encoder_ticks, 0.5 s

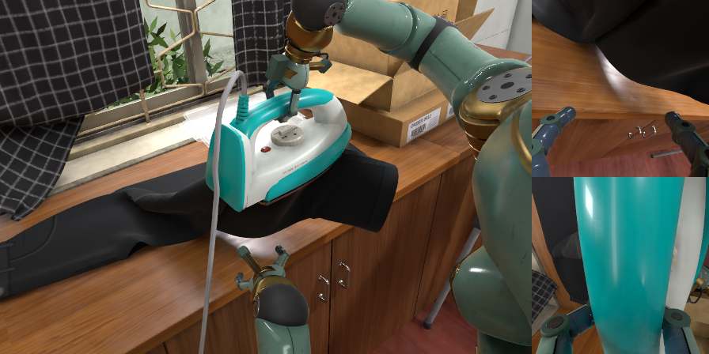R joints 68 86 -35 132 87 -102 -94, 316 -306 1094, 36 -12 -92, -66 67 -35, 0, tips 0 -4 92, 0 3 92. L joints 45 5 -80 91 -157 29 -45, 342 -228 869, 31 -86 -41, -79 -47 38, 64, tips 0 38 97, 0 -37 97. Torso joints 383. Camera 233 253 1357, 15 -82 -55, -99 -14 -6
2817,3029,1649,3551,3040,890,978,0,0,-4,92,0,3,92,2566,2106,1139,3078,265,2376,1533,64,0,38,97,0,-37,97,383

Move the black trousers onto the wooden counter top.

2834,3016,1661,3570,3061,860,1006,0,0,17,73,0,-28,66,2555,2049,1161,2992,242,2315,1443,70,0,40,96,0,-40,97,384
